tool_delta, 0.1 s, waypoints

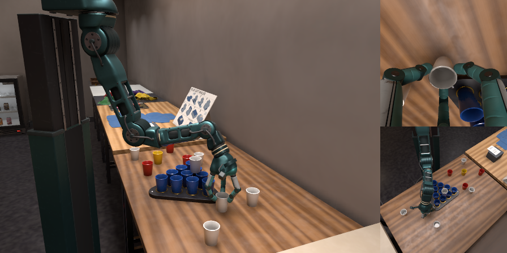R 119 513 920, 0 100 0, -77 0 64, 44, tips 0 -31 152, 25 15 151, -26 15 152. Base. Camera 1352, 0 27 96, 100 -1 0

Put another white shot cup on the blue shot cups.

R499511458501500498486t500506498i491495498m509495497 B500500500
